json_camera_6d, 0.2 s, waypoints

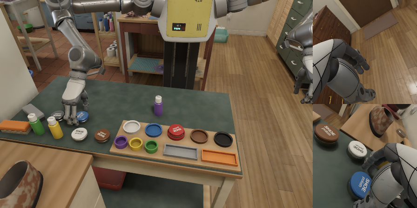R -307 46 815, -1 79 61, -28 59 -76, 72, tips 11 7 134, 26 95 136, 7 95 135, -11 43 71. L 551 -33 764, 0 78 63, -6 -63 78, 42, tips 14 -21 135, 25 -80 135, 7 -80 135, -12 -81 131. Base. Camera 1376, 0 -78 -63
{"right": {"position": [-0.307, 0.046, 0.815], "rotation": [0.960, 0.176, -0.217, -0.279, 0.585, -0.761], "gripper": 0.072, "thumb": [0.011, 0.007, 0.134], "index": [0.026, 0.095, 0.136], "middle": [0.007, 0.095, 0.135], "ring": [-0.011, 0.043, 0.071]}, "left": {"position": [0.551, -0.033, 0.764], "rotation": [-0.998, 0.037, -0.049, -0.062, -0.627, 0.777], "gripper": 0.042, "thumb": [0.014, -0.021, 0.135], "index": [0.025, -0.080, 0.135], "middle": [0.007, -0.080, 0.135], "ring": [-0.012, -0.081, 0.131]}, "base": [0.000, 0.000, 0.000]}

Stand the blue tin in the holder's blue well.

{"right": {"position": [-0.307, 0.046, 0.815], "rotation": [0.960, 0.177, -0.217, -0.280, 0.584, -0.762], "gripper": 0.071, "thumb": [0.012, 0.009, 0.134], "index": [0.026, 0.094, 0.136], "middle": [0.007, 0.093, 0.135], "ring": [-0.011, 0.044, 0.071]}, "left": {"position": [0.552, -0.033, 0.764], "rotation": [-0.998, 0.037, -0.049, -0.062, -0.627, 0.777], "gripper": 0.043, "thumb": [0.013, -0.021, 0.134], "index": [0.025, -0.080, 0.135], "middle": [0.007, -0.080, 0.135], "ring": [-0.012, -0.081, 0.131]}, "base": [0.000, 0.000, 0.000]}
